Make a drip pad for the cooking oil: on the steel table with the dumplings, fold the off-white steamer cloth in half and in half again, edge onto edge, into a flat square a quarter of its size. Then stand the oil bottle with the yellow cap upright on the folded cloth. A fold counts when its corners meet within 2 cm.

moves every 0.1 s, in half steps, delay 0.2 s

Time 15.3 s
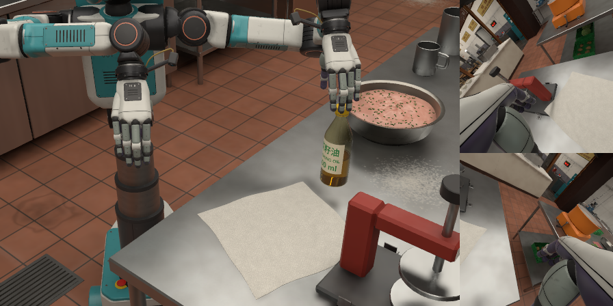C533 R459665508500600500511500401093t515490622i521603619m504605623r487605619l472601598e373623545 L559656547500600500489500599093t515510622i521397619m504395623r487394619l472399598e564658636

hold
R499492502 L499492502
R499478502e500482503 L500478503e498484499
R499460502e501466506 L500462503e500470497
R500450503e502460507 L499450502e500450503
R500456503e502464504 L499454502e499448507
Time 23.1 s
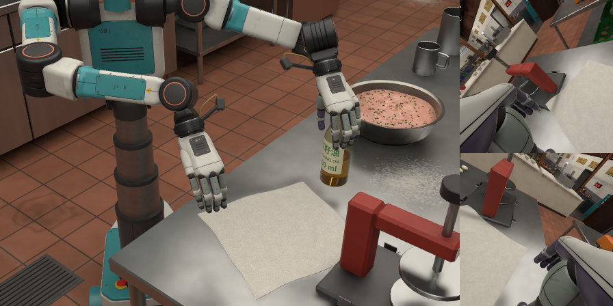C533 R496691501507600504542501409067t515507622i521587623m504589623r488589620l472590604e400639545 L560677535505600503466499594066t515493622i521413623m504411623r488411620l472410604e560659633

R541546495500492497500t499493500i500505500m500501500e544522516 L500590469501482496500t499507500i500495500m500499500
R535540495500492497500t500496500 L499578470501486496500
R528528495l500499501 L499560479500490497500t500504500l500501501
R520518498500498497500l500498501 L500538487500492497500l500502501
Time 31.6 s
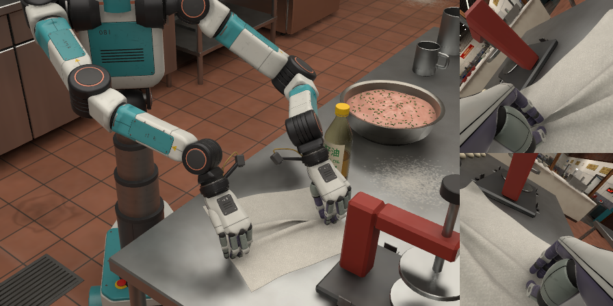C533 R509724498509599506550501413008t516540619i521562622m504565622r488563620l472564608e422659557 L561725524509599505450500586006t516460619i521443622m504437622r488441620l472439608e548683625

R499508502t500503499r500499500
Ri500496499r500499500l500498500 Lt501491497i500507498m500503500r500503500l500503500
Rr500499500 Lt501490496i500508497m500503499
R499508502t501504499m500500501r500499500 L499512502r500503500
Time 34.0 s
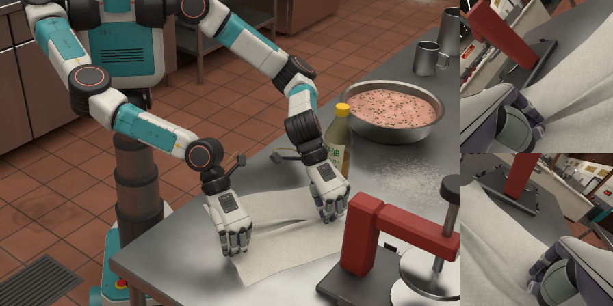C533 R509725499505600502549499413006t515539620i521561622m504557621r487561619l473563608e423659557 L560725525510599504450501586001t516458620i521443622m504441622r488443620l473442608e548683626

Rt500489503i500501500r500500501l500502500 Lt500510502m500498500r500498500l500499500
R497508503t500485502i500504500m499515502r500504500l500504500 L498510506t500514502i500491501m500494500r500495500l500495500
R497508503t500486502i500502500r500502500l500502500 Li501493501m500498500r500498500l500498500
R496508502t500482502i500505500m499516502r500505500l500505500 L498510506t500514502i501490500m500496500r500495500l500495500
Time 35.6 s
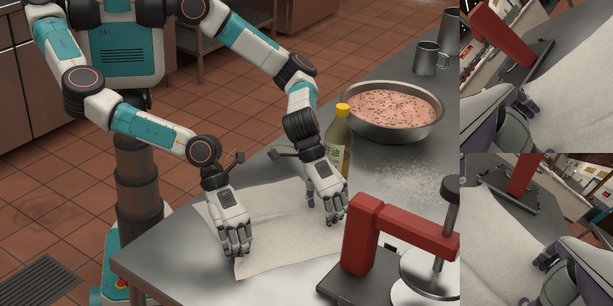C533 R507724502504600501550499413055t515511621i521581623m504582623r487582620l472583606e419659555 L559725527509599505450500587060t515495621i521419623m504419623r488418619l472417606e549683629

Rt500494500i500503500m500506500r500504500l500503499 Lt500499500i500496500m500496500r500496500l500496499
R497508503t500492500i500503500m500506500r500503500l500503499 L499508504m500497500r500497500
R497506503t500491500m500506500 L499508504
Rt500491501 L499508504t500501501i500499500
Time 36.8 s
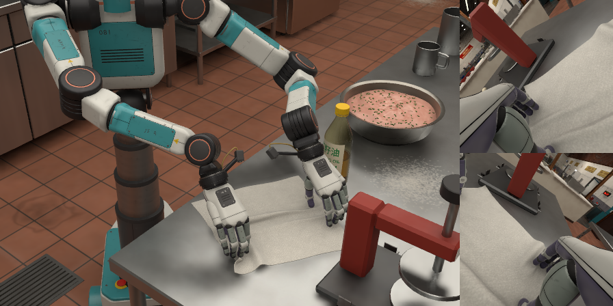C533 R507724503504600501549499413057t515513622i521582623m504587623r487583620l472584606e417659554 L558725528509600505450500587063t515490622i521412623m504412623r487412619l472411604e549682630

Ri500499500m500496500r500495500l500496501
Rt500496500i500500499m500497500
Rt500496501l500498500 Lt499506500
Rt500498501i500499500m500496501r500497500l501497501
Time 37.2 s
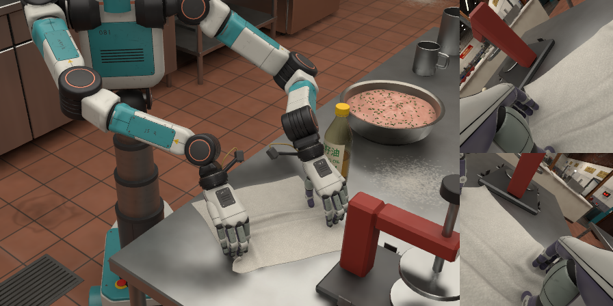C533 R507724503504600501550499413047t515519621i521579623m504584622r487579620l472580607e417659554 L558725528509600505450500587064t515491622i521412623m504412623r487412619l472411604e549682630

Rm500497500
Rt500498500r500497500l500497500
Rt500499500m500498500 Lt500502501i500505501m500501500r500502500l500502501
Rm500498500r500498500l500498500 Lt501495501i500507501m500502500r500506500l501505502
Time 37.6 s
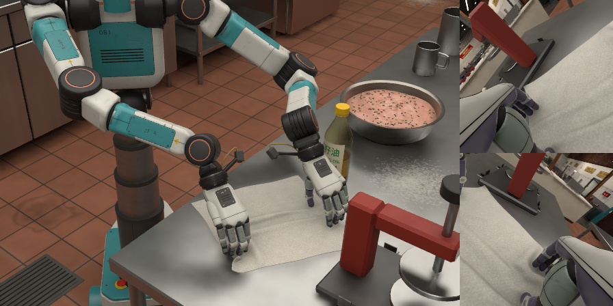C533 R507724503504600501550499413047t515518622i521578623m504581623r487575620l473577607e417659554 L558725528509600505450500587065t515493622i521412623m504412623r487412619l472411604e549682630

Rt500498501 Lt501493500i500508500m500503500r500507500l501506502
Ri500499500 Lt501493500
Rt500499501r500499500l500499500 Lt501495500m500502500r500504500l500503501
Rm500498500 Li500502500m500503500r500504500l500504501
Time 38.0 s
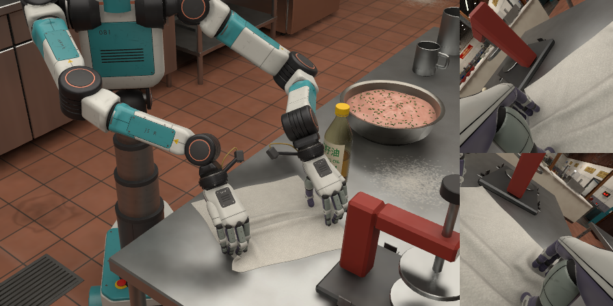C533 R507724503504600501549499413045t516518621i521577623m504579622r487573620l472574607e417659554 L558725529509599505450500587060t515492622i521418623m504414623r488417619l472416606e549682630

Ri500499500r500498500l500499500 Lm500503500r500505500l500504501
R501508498r500499500 Lm500503500r500504500l500504501
R502508494t499495500i501504500m500503500r500506500l500506500 Li500502500m500503500r500504500l500504501
R504508493t499498500i501503500m500502501r500507500 Lt500497499
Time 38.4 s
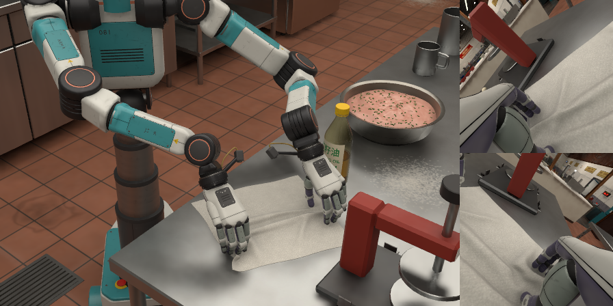C533 R507724503504600501549499413044t516519622i520576623m504578622r487572620l472573607e417659554 L558725529509599505450500587056t515490622i521421623m504417623r488422619l473421607e549682630

R504508493t500495500i500507500m500506501r500511500l500508499 Li500502500m500502500r500502500l500502500
R505508491t500498501i500503500m500504501r500506500l500506499 L501510498r500502500l500502500
R502508488t501494500i500506500m500508500r500507500l500507498
R502508488t500497500i500502500r500503500l500504499
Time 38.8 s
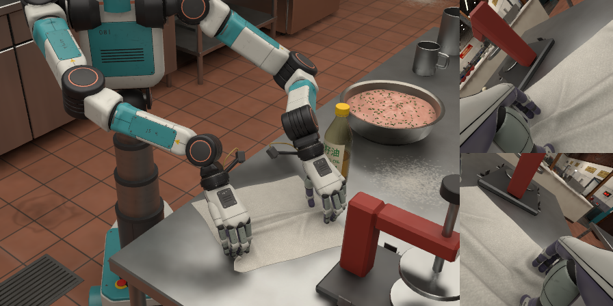C533 R507724502504600501550499413049t515515622i521580623m504578623r487579620l472580607e419659555 L558725529509599505450500587051t515488622i521423623m504420623r488426619l472425608e549682630

R503508490t500494500i500505500m500509500r500505500l500505498
R505508491t499496500i500502500m500506500r500503500l500502499 L501508498
R503508490t499494499i500505499m500508500r500505500l500505498
R505508491l500501500
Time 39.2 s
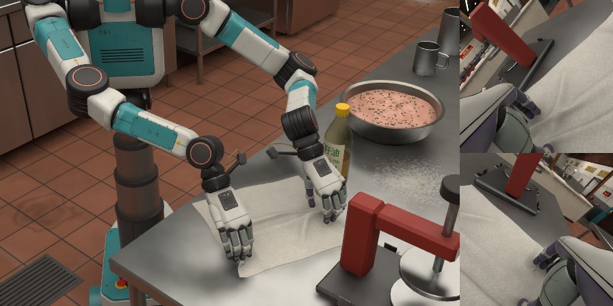C533 R508724500504600502550499413062t516509622i521585623m504586623r487585620l472586605e421659556 L558725529509599505450500587050t515488622i521424623m504421623r488428619l472426607e549682630

R505506491t499493499i500506499m499509500r500506500l500503499
R504506493t500494500m499508500l500502499
R502506491t500491500i500505499m499511500r500506500l500506498
R504506493t500492501m500509500l500504499
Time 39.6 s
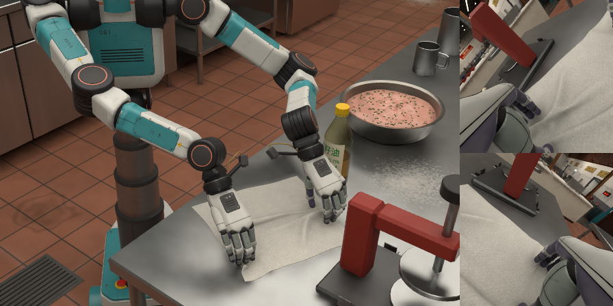C533 R509725498504600501549499413072t515504621i521590622m504591622r487590620l472590604e424659558 L558725529509599505450500587050t514488622i521424623m504421623r488428619l472426607e549682630

Rl500503499
R500506497t500494500
hold
hold
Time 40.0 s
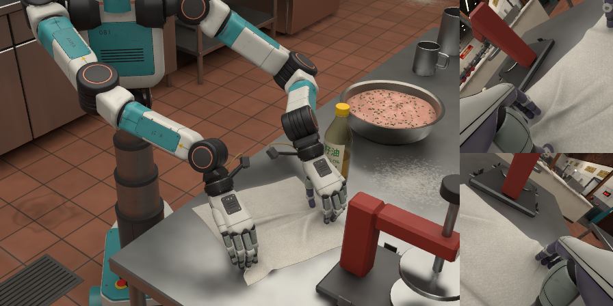C533 R510724497504600501549499413081t515499622i521595621m504596623r487596620l472595602e427659559 L558725529509599505450500587050t515488622i521424623m504421623r488428619l472426607e549682630

R500500500m500506499 L500502500
R500490500 L500492500
R496474505t500499499 L499476502
R491462514t500502500i500492501m500499500l500499501 L498460506i500494500m500497500r500490500l500492499
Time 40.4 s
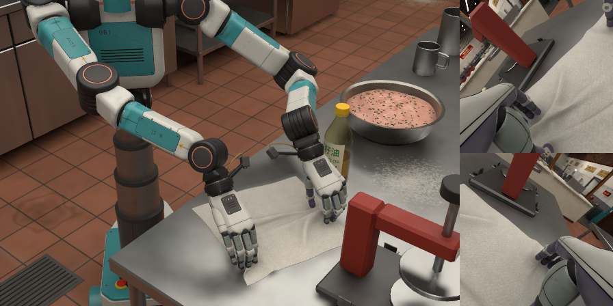C533 R510724497504600502549500413086t515496622i521595621m504599623r487596620l472595602e426659559 L558725529509599505450500587050t515487622i521424623m504421623r488428619l472426607e549682630

R485462527500500503500t500506501i500492502m500493501r500497500l500496502 L495460509501500498500t500503500i500491500m500494500r500488500l500489498
R487474528t500509501m500489501 L496474507t500506501i500490500m500492500r500488500l500489498
R493490515t500511500m500488500r500497500l500496502 L497488503r500492500l500492498
Rt500504500i500496500m500501500r500495500l500497501 Lt500503500
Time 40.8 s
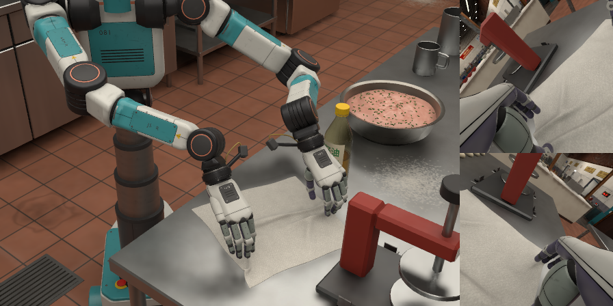C533 R508718500503600501549499413083t515497622i521589622m504600623r487596620l472594603e419656554 L558718530509599505450500587054t515487622i521419623m504418623r488420620l472420607e551680631

Rt500498500i500501500m500500499r500499500l501500500
R500498500500500500500t500499500i500501500m500497500r500499500l500499500
Rt500503500m500495500r500497500
Rt500503500i500498500m500499500
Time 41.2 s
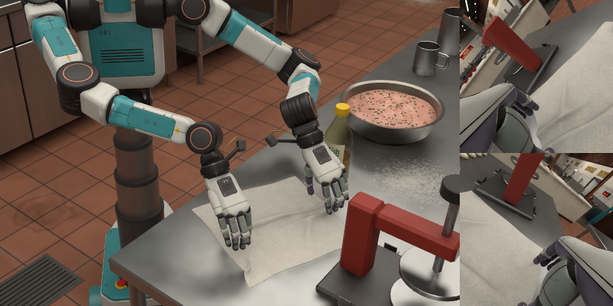C533 R507716502503600501549500413070t515504622i521585623m504594623r487591620l472589604e417655553 L558717530510599506450500587065t515493622i521413623m504413623r488412620l472412605e551679631

R500502503t500511500i500494501m500499500 L499500502
R501504508499500502500t500502500i500501500m500498500r500500499l500502499 L496504505498502506500
R501510514500502503500t500505500i500499500m500497500r500500499l501500500 L496508507495502509500
R502516520500504503500t500497500i500503500m500499500l500505499e505516507 L497516510494502510500
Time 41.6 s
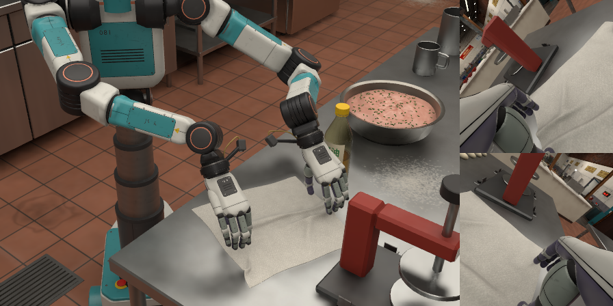C533 R507716502503600501549500413065t515508622i521585623m504590623r487588620l472589604e417655553 L558717530509599506450500587065t515493622i521413623m504413623r488412620l472412605e551679631

R502522517499502504500t500497500i500502500l500498501e504526511 L494522510494504513500
R501526511l500497501 L496524507495502509500
R501524506l500497501 L500524503
R499518502 L500518500
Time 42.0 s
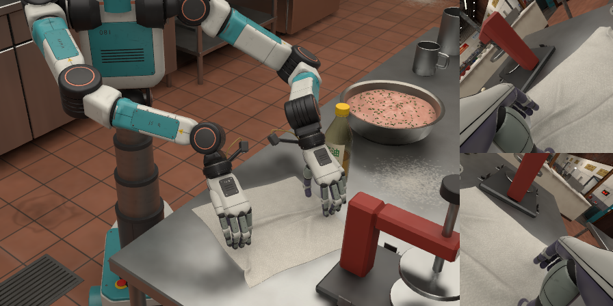C533 R507720505500600501548501412063t515509622i521587623m504587623r487588619l472592603e418658554 L556720532501600501452499588065t515493622i521413623m504412623r488412620l472412605e552679635

R498512499 L497510500
L497504500
hold
L500500500
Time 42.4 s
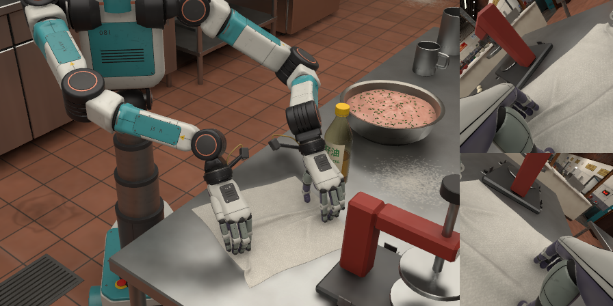C533 R507724506500600501548501412065t515507622i521588623m504588623r487588619l472588604e419661556 L556724532500600500452500588065t515493622i521413623m504412623r488412620l472412605e551681636

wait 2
R499502502 L500502500
R499504502 L500506500
Rt500501499 L499510502
R500506500 L499512502
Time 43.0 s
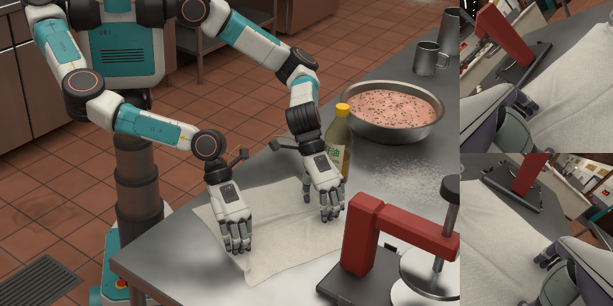C533 R507724506500600501548501412065t515507622i521588623m504588623r487588619l472588604e419661556 L556725532500600500452500588065t515493622i521413623m504413623r488412620l472412605e550681636

hold
Lt501500501
hold
Rt499499501m500500501
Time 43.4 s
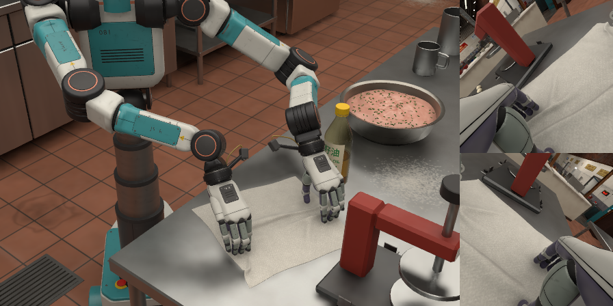C533 R507725506500600500548500412065t515508621i521588623m504588623r487588619l472588604e419661556 L556725532500600500452500588065t514493622i521413623m504412623r488412620l472412605e550681636

Lt502499500
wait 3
R500508500
hold
hold
R500510500 L500510500
Rt501500500
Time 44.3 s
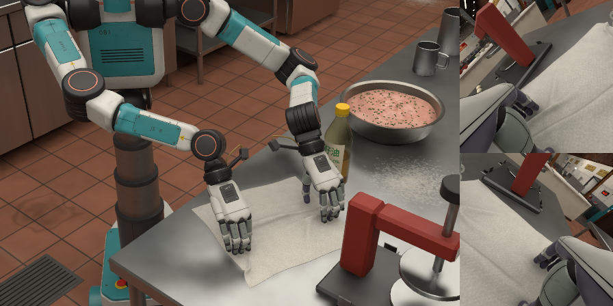C533 R507724506500600500548500412065t514507622i521588623m504587623r487588619l472588604e419661556 L556725532500600501452500588065t515492622i521413623m504412623r488412620l472412605e550681636

Lt502500501
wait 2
Rt501502500i500499500m500499500r500498500l500503499 Lt501498500m500502500r500502500l500501500
R499510502500502500500t501504500r500496500l500499500 Lt501496500m500501500r500504500l500503501
Rt501511499i500496500m500497499r500495501l500496501 Lt501489499i500504500m500503500r500505500l500504501
R500508500t501518498i499492500m500495499l500494502 Lt501482498i500508501m500505500
Rt501519498i499492501m500494500r500497500 L500512503t501481498i500509501m500506500
R500508500t501514498i500493500m500494500r500497500l500496501 Lm500505500r500502500l500502501
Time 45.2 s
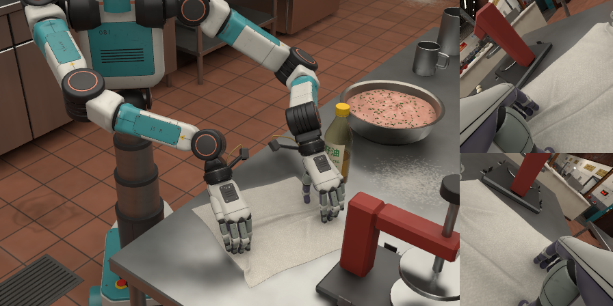C533 R507724506500600500547500412062t515510622i521586623m504587623r487585619l472588604e419661556 L556725532500600501452499588062t515490622i521414623m504413623r488416620l472414605e550681636

Ri500495500r500497500 Li500505500m500504500r500502500
Lt500497500i500504500m500504500r500503500l500502501
Rt500506499i500493499m500493500r500496500l501497501 L499512502t500497499i500505499r500503500l500502501
R499508502i500492499m500491500r500494500l501494501 Lt501494498i500508498m500506499r500504500l500504501
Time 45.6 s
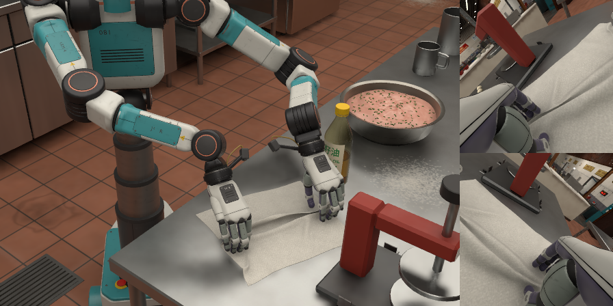C533 R507725506500600499547499412036t516529619i521578623m504581622r487581620l472582606e419661556 L556725532500600499452501588037t516472620i521421624m504418622r488418620l472417606e550682636

Rt500502500i500494499m500493500r500493500l500493501 Lm500507499r500506500l500506501
Rt500496502i500499500m500498501r500496500l500496501 L499512504t500494499i500509499m500509500r500508500l500508501
Rt499490503i500503501m500501501r500499500 L499512504t500499501i500505500m500505501r500508500l500507501
Rt499488503i500504501m500503501r500502500l500502500 Lt499504502i500502501m500501501r500504500l500503500
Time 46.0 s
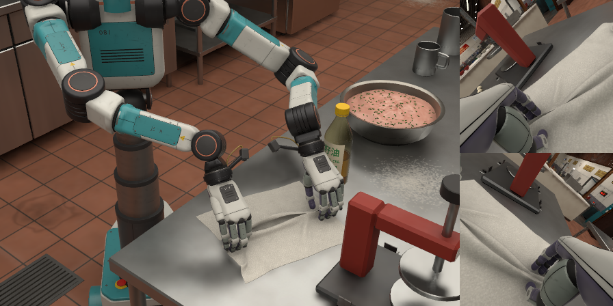C533 R507725506500600499547499412023t516533619i521570622m504573622r487575620l473576607e419661556 L556725532500600499452501588026t516467619i521427622m504425621r488423620l472421607e550682636

Rt499492502i500502500m500501501r500500499l500501500 Lt499510503i500498501r500499500l500499500
R500510500t499493502r500499500l501500500 L500514503t499512502i500496500m500497501r500497500l500497500
R500510500t500497501i500498500m500499501r500497500l500497500 Lt499508502i500498500m500499501r500499500l501499500
Rt500500501i500497500m500501500r500496500l500495500 Lt499507502i500498500
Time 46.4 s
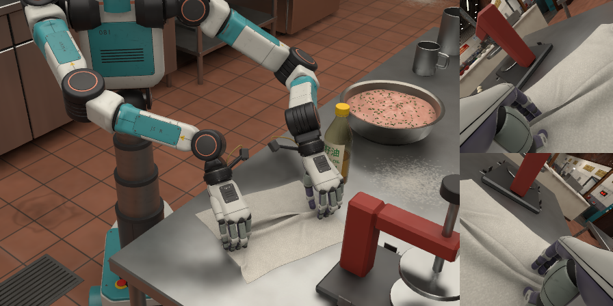C533 R507725506500600500547500412033t515526621i521573623m504573622r487575619l472576607e419661556 L556725532501600499452501588024t516469620i521431623m504429622r488429620l472427608e550682636

Rt500506499i500494500m500499500r500494500l500494500 Lt500503502i500501500r500503500l500502500
R499508502t501512497i500491499m500497499l500495500 L499514504t500500501i500501500r500504500l500504500
Rt502516495i500490498m500495499r500496500 Lt501493499i500504500m500501500r500504500l500505500
R500508500t501514496i500491498m500495499r500497500l500497500 L500512503t501487496i500507499m500503499r500503500
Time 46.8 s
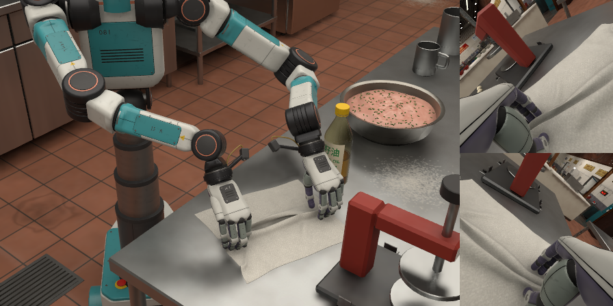C533 R507724506500600500547500412030t515526621i521570623m504573622r487570619l472571608e419661556 L556725532500600499452501588028t515472621i521429623m504430622r488429620l473426608e550682636

R500508500m500496500r500497500l500497500 Lt501485495i500508498m500505499r500502500
R500510500i500496499m500497500r500497500l500497500 Li500508498r500503500l500503500
Rt500503500i500497500m500498501r500497500l500497500 Lt500499500i500503499
Ri500497500m500499501 Lt500498500i500503500m500502500r500502500
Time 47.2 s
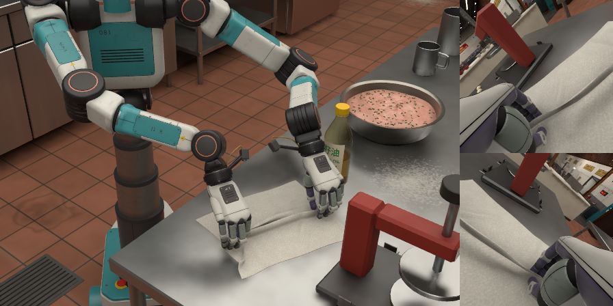C533 R507725506500600500547500412006t516543617i521560621m504566621r488565619l472567608e419661556 L556725532500600499452501588013t516461618i521435622m504432621r488433620l473431608e550682636

Rt500504499i500496499m500498500r500498500l500498500 Lt500498500r500502500l500502500
Rt500505498i500495499m500498500r500497500l500497500 L500512503t500496499i500503500m500502501
Rm500498500r500497500l500497500 Li500503500m500502501r500502500l500502500
L499512504t500497500i500503500r500502500l500502500
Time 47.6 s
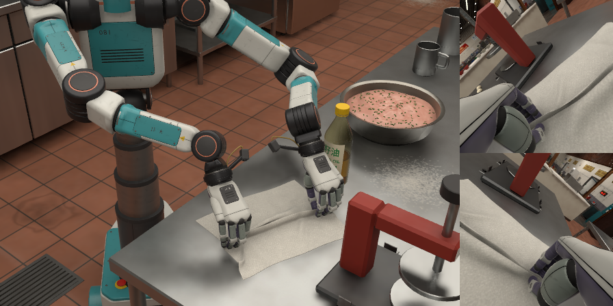C533 R507725505500600499547499412003t516543618i521559622m504563621r488562619l472564608e419662556 L556725532500600499452501588004t516457617i521439621m504436621r488436620l472434608e550682636

Rt501506498i500494498m500498500r500498500l500498500 Li500503499m500502500r500503500l500503500
Lt501496499i500504499r500503500l500503500
Lt501495498i500505499m500502500
Rr500499500
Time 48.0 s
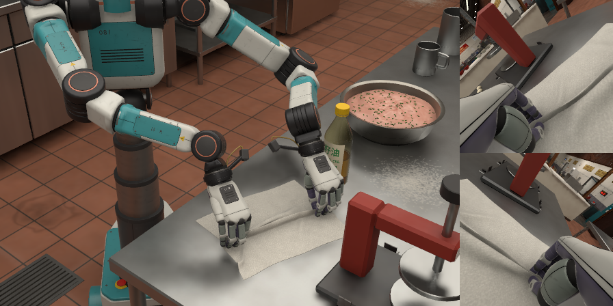C533 R507725505500600499547499412001t516544618i521558622m504561621r488559619l472561608e419662556 L556725532500600499452501588000t516455617i521441622m504439621r488438620l472436608e550682636

R500508503 Lr500501500l500501500
Lm500502500r500501500l500501500
R500510503 Lt500494498i499506499
Lr500501500l500501500
Lr500502500l500501500
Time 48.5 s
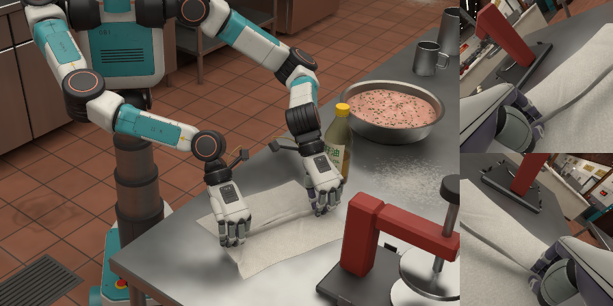C533 R507725506500600500547500412000t516544618i521559622m504560621r488558619l472560608e419662556 L556725532500600499452501588000t517455617i521441622m504440621r488441620l472439608e550682636

Lt501492497i500508498m500503500r500503500l500503500
L500514503
hold
Lt501491497m500503500r500501500
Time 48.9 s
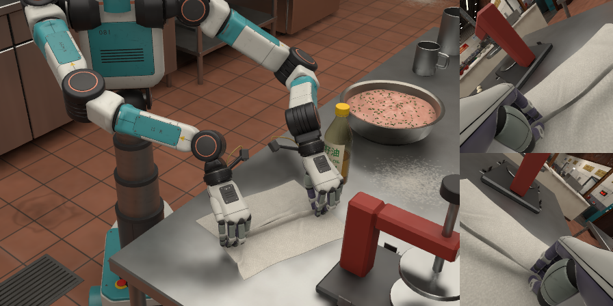C533 R507725506500600499547499412000t516544618i521559622m504560621r488558619l472560608e419662556 L556725532500600499452501588000t516455618i521441622m504441621r488443620l472441608e550682636

Ll500501500
L499508504i499508498r500501500
L499504504t501490496i499509497
L500502503500500500500r500501500l501501500
L499498502496500499500t501491496
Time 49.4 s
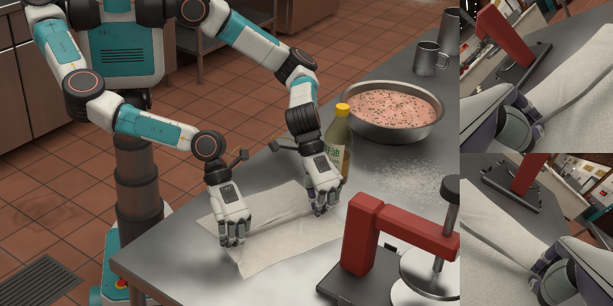C533 R507725506500600499547499412000t516544618i521559622m504560621r488558619l472560608e419662556 L556725532500600500452501588000t516455619i521441622m504443622r488445620l472443608e550682636

L498498506494500498500t500498499i500506499m500499500r500497500l500497500
L496500507495500496500t499509502i500499500m500495500r500493500l501495500
L496500507495500496500t499516504i501494501m500492501r500488500l500491500
L496500507494500498500t499516503m500493501r500491500
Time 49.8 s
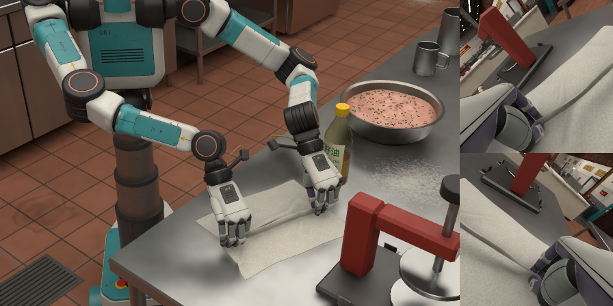C533 R507725506500600499547499412000t516544618i521559622m504560621r488558619l472560608e419662556 L556725533501600497452503588000t516454619i520440622m504443622r488445620l473443607e550682638

Lt500510502l500495500
L499502502i500498500l500496500
Lt500504501l499496500
Ll500498500
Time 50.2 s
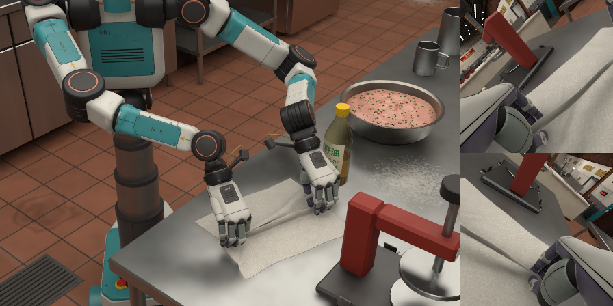C533 R507725506500600499547499412000t516544618i521559622m504560621r488558619l472560608e419662556 L555724534503600494453507588019t515469621i521435623m504435623r488434620l473435608e550682641

Ll500499500
hold
L500502500t500504501
L500494500
L500488500
L501484498t500500499
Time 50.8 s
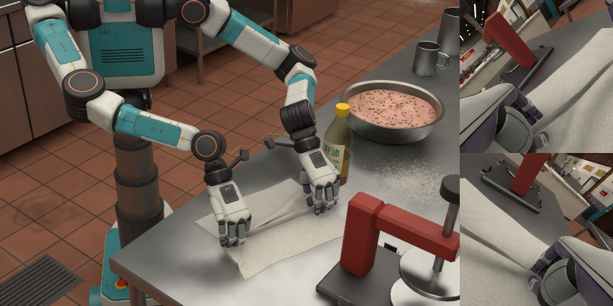C533 R507725506500600499547499412000t516544618i521559622m504560621r488558619l472560608e419662556 L555724534503600494453507588021t515470622i521434623m504434623r488434620l472431608e550682641

L502486501i500499500m500498500r500499500l500499500
L500492503t500502500i500496500m500496500r500496500l500497500
L499498504502500501500t500501500i500498500m500498500r500498500l500498500
L496500505t500504501i500496500m500496500r500496500l500496500
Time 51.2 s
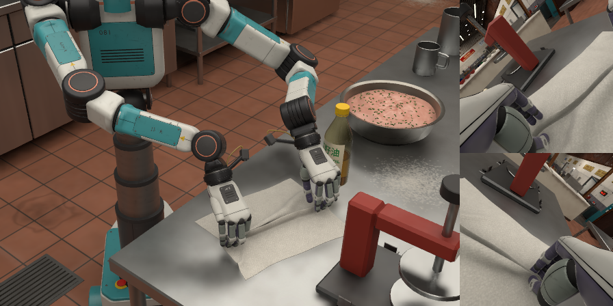C533 R507725506500600499547499412000t516544618i521559622m504560621r488558619l472560608e419662556 L555721534503600494453507588023t515472622i521434623m504434623r488433620l472431608e551681641

L495500506502500501500t500506500i500494500m500494500r500494500l500494499
L496500507503500500500t500507500i500493500m500493500r500493500l500493499
L498500506503500500500
L500504503502500501500
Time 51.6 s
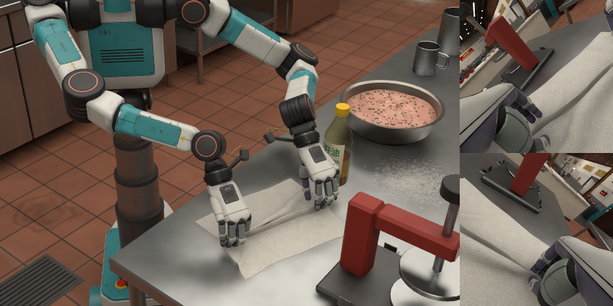C533 R507725506500600499547499412000t516544618i521559622m504560621r488558619l472560608e419662556 L554721535502600495453506588032t515476622i521429623m504429623r488429620l472426608e551680642

L500506500
L500510500
L500516500
L500518500
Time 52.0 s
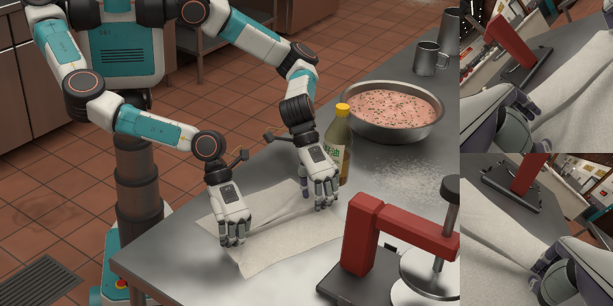C533 R507725506500600499547499412000t516544618i521559622m504560621r488558619l472560608e419662556 L554722536502600496453505588041t515481622i521424623m504424623r488424620l472422607e551680642

L500514500
L500508500
hold
hold
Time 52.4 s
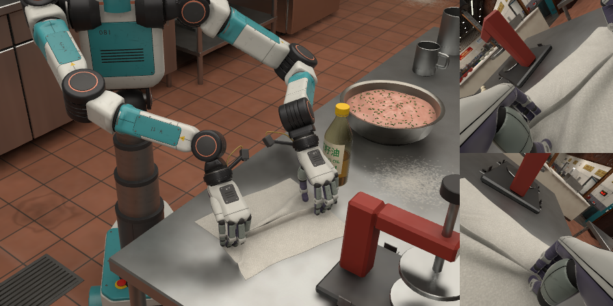C533 R507725506500600499547499412000t516544618i521559622m504560621r488558619l472560608e419662556 L554724536502600496453505588042t515481622i521424623m504424623r488424620l472422607e551681642

L500500500
L500494500
L501490498
L503488497t500498500i500504500m500502500r500502500l500502500
L502492494m500501500r500505500l500505501
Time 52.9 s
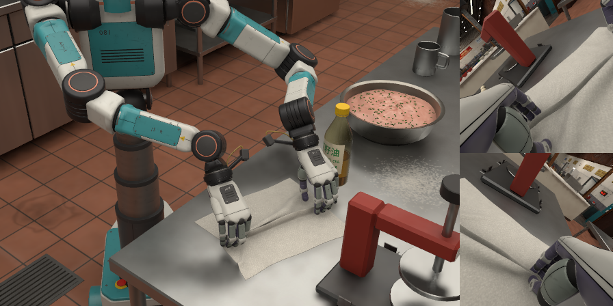C533 R507725506500600499547499412000t516544618i521559622m504560621r488558619l472560608e419662556 L554724536502600496453504588042t515481622i521424623m504424623r488424620l472422607e551681642

L502498494t501493499i500507499m500502499r500508500l500508501
L503504497t500499500i500501500m500502500r500501500l500502500
L501508498t500499500i500501500m500501500r500499500
L500514500t500495499i500502500m500502500r500498500
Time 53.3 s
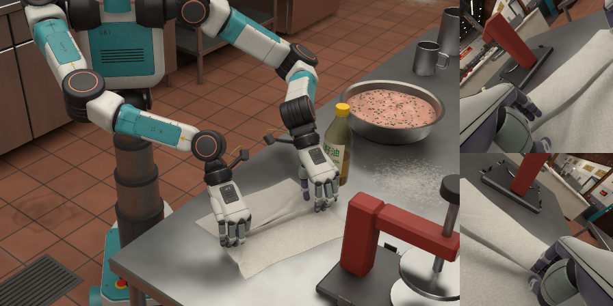C533 R507725506500600499547499412000t516544618i521559622m504560621r488558619l472560608e419662556 L554722535502600496453505588034t515477622i521430623m504426623r488430620l472428608e551680641

L500518500t500499500i500499500
L500512500l500501500
Li500498500
Lt500503501l501501500
